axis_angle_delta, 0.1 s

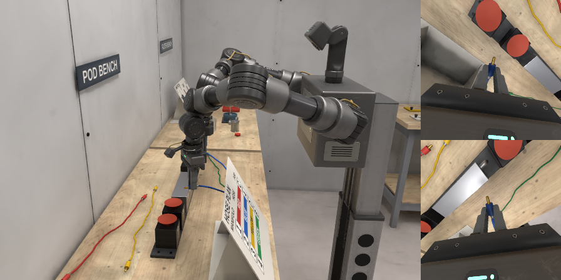R 540 -69 195, -1 -1 -100, -46 -89 1, 13. L 549 258 197, 0 0 -100, 42 -91 0, 13. Base. Camera 429 1339 733, 5 -94 -33, -100 -6 0

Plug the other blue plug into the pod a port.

right position: 0.0 2.6 0.0; rotation: 0.00 0.00 1.00 5.0; gripper: 0.0
left position: 0.0 1.5 -0.2; rotation: 0.00 0.00 -1.00 5.0; gripper: 0.0
base: 0.0 0.0 0.0
